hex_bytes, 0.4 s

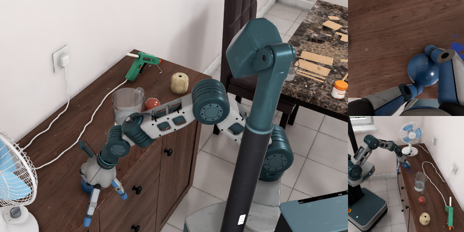R -198 1113 956, -41 91 4, 90 40 15, 73, tips 0 34 137, 65 0 163, 0 126 136, -125 0 136. Camera 1930, 5 63 77, 100 -8 0

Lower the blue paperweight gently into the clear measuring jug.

81779970A800800800836800800800800800800800800800800800800
